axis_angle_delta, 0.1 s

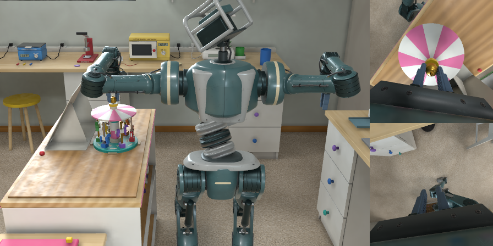R 123 -461 230, 0 0 -100, -100 -1 0, 24. L 197 475 233, 0 1 -100, -52 86 1, 27. Base. Camera -1696 159 887, 93 -1 -38, 0 -100 0

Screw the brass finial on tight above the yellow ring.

right position: 0.0 0.0 0.1
left position: -0.1 0.0 -0.1; rotation: -0.01 0.02 -1.00 28.5; gripper: 2.1
base: 0.0 0.0 0.0
